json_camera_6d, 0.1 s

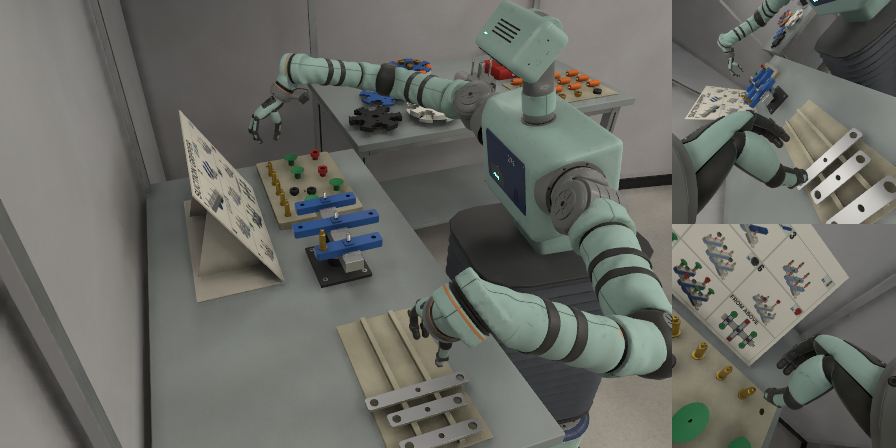R -188 -237 1417, 3 81 58, -95 20 -23, 30, tips 12 18 104, 17 60 105, 3 61 105. L 143 183 776, 3 81 58, 30 55 -78, 44, tips 13 -11 105, 17 -67 106, 3 -68 105. Base. Camera 750, -3 -81 -58
{"right": {"position": [-0.188, -0.237, 1.417], "rotation": [0.304, 0.548, -0.779, -0.952, 0.202, -0.229], "gripper": 0.030, "thumb": [0.012, 0.018, 0.104], "index": [0.017, 0.060, 0.105], "middle": [0.003, 0.061, 0.105]}, "left": {"position": [0.143, 0.183, 0.776], "rotation": [0.952, -0.198, 0.232, 0.304, 0.550, -0.778], "gripper": 0.044, "thumb": [0.013, -0.011, 0.105], "index": [0.017, -0.067, 0.106], "middle": [0.003, -0.068, 0.105]}, "base": [0.000, 0.000, 0.000]}

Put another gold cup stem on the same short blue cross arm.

{"right": {"position": [-0.188, -0.208, 1.438], "rotation": [0.303, 0.551, -0.777, -0.953, 0.200, -0.229], "gripper": 0.030, "thumb": [0.013, 0.018, 0.105], "index": [0.017, 0.060, 0.105], "middle": [0.003, 0.061, 0.106]}, "left": {"position": [0.143, 0.183, 0.776], "rotation": [0.952, -0.198, 0.232, 0.304, 0.549, -0.778], "gripper": 0.044, "thumb": [0.013, -0.011, 0.105], "index": [0.017, -0.067, 0.106], "middle": [0.003, -0.068, 0.105]}, "base": [0.000, 0.000, 0.000]}
